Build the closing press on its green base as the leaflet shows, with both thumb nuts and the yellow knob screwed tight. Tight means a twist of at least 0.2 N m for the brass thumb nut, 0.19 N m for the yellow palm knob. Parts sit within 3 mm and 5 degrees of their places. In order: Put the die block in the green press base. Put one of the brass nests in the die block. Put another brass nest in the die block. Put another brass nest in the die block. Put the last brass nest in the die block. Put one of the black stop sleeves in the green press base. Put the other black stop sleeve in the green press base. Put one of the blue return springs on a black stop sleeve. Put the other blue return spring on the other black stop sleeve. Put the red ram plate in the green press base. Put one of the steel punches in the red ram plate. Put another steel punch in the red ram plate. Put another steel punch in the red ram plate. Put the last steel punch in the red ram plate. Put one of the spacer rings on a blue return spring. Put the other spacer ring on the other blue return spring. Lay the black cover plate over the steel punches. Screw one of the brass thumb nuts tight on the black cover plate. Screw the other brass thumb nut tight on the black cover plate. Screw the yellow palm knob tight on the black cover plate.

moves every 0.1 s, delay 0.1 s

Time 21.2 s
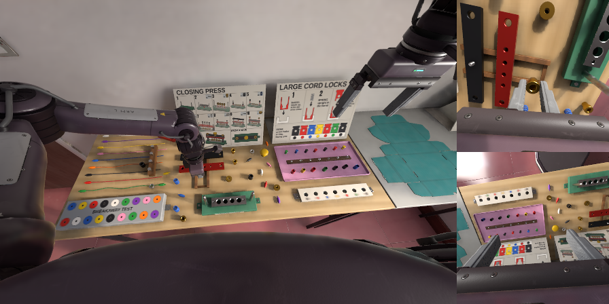C557 R581566318500600500400500497110e606493246 L475654321500600500517500401022e412550300 E498556

L542499459500505500500
L540501459500504500500
L535503465500503500500
L528505472500503500500
L517510482
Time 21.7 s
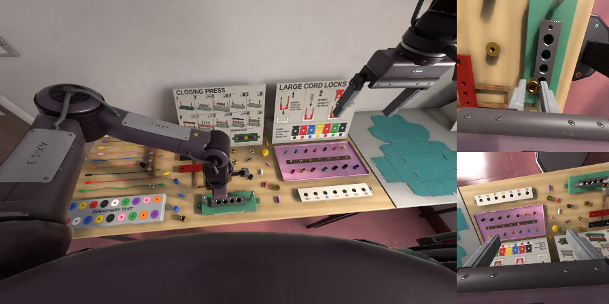C557 R581567319500600500400500497110e606493246 L496656300500600500510500400022e428555306 E498556

L507514491500501499500
L501510496
hold
hold
hold
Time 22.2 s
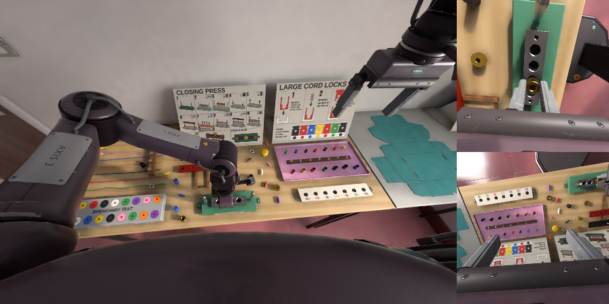C557 R581566319500600500400500497110e606493246 L500660297501600500508500400022e434559307 E498556

hold
L499500500
L499502500
L498503500e503500500
L499504499e502498501
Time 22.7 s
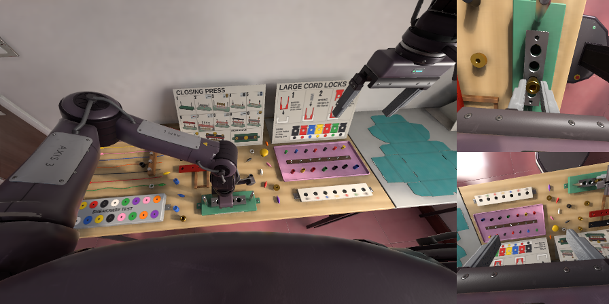C557 R581567319500600500400500497110e606493246 L499661297501600500508500400022e434560307 E498556

L500504499e502502500
L499504499e501502500
L499504499500500500500e501502500
L499504499
L499504499
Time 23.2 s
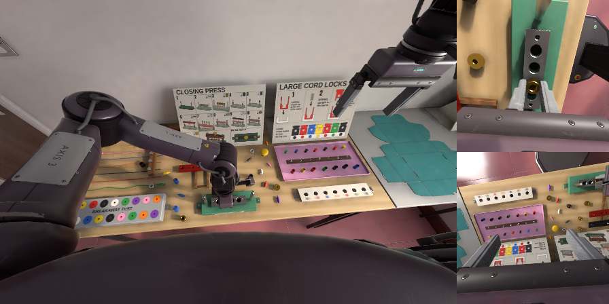C557 R581566319500600500400500497110e605493246 L499663297500600500508500400022e435560307 E498556

L499503500
L499502500
L499502499500500500514
L499501499500500500513
L500500499
